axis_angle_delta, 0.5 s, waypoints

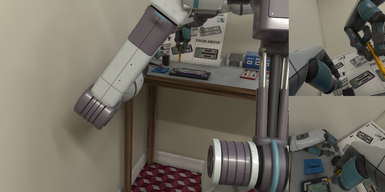R 637 245 936, 4 6 -100, 77 64 7, 0, tips 23 46 153, 25 69 155, 9 56 79. L 706 349 906, 88 -31 -36, -41 -10 -91, 0, tips 22 -45 154, 25 -71 155, 9 -55 93. Base. Camera -817 214 1254, 92 13 -37, 15 -99 3

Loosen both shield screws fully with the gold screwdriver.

right position: 0.2 0.1 0.0; rotation: 0.02 0.01 1.00 13.9; thumb: 0.4 1.8 -0.6; index: 0.2 -1.7 -0.7; middle: 0.0 -0.1 0.0
left position: 0.1 0.0 -0.1; gripper: 0.1; thumb: 0.0 0.0 0.0; index: 0.0 0.0 0.1; middle: 0.0 -0.1 0.0
base: 0.0 0.0 0.0
